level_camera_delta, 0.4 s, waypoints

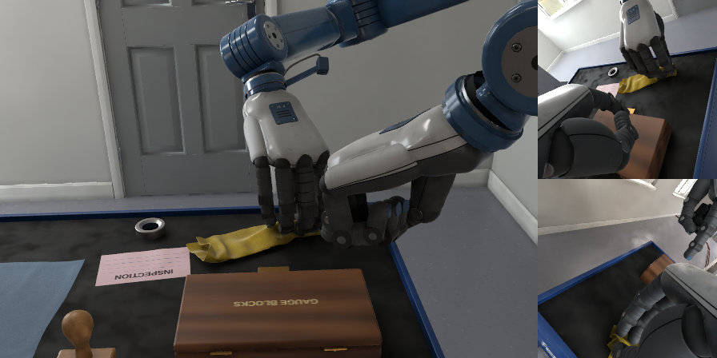R 45 432 771, 5 100 -6, 32 -7 -95, 8, tips 22 54 175, 29 83 177, 6 85 178, -17 80 172, -39 83 155. L 117 337 495, 0 100 0, 76 0 -66, 0, tips 47 -111 134, 41 -156 173, 8 -57 90, -14 -54 83, -31 -53 77. Camera 453, -1 43 90, 100 2 0

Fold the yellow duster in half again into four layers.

R499498501500500500508t500493502i500503501m500502500r500503500l500503500 L500500500t500500500i500500500m500500500r501500500l500500500
